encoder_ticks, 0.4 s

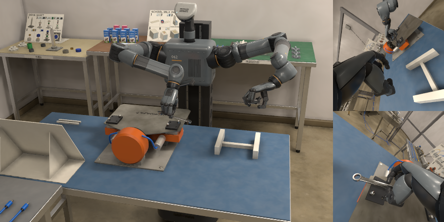R joints 97 45 -89 117 61 -82 105, 549 25 161, 0 -2 -100, 99 -15 0, 2, tips 17 32 108, 25 56 109, 6 45 64, -13 42 57. L joints 60 112 -60 98 158 -61 -90, 518 414 233, 35 -15 -92, -25 94 -24, 16, tips 17 -23 108, 26 -69 109, 6 -44 75, -13 -40 67. Torso joints 585. Base. Camera 2228 515 990, -87 -27 -41, -28 96 -3
3148,2559,1034,3375,2738,1112,3245,2,17,32,108,25,56,109,6,45,64,-13,42,57,2732,3326,1363,3159,3848,1353,1029,16,17,-23,108,26,-69,109,6,-44,75,-13,-40,67,585,0,0,2048

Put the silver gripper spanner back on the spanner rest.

3146,2700,1045,3433,2755,1145,3169,0,18,37,106,25,51,107,6,45,63,-13,41,58,2731,3326,1362,3159,3848,1353,1028,16,17,-24,108,26,-69,109,6,-44,75,-13,-40,66,585,0,0,2048
